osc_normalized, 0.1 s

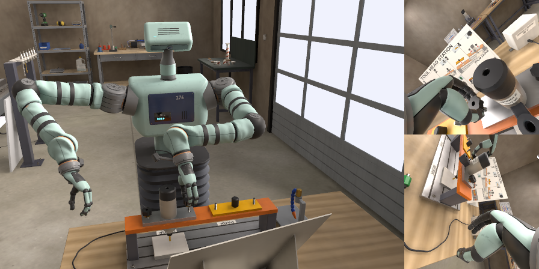R 452 -351 997, 24 -24 -94, 70 71 0, 42, tips 12 12 104, 18 67 106, 4 67 105. L 502 -17 1010, 0 0 -100, -96 -26 0, 25, tips 14 -20 104, 17 -58 105, 4 -59 105. Base. Camera 1408 -175 1561, -92 21 -34, 22 97 -1

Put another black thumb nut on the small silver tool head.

[0.000, 0.000, 0.000, 0.000, 0.000, 0.000, -0.04, 0.000, 0.000, 0.000, 0.000, 0.000, 0.000, 0.000, 0.000, 0.000, -0.006, 0.006, -0.017, 0.000, 0.000, 0.000, 0.74, 0.000, 0.000, 0.000, 0.000, 0.000, 0.000, 0.000, 0.000, 0.000, 0.000, 0.000, 0.000]
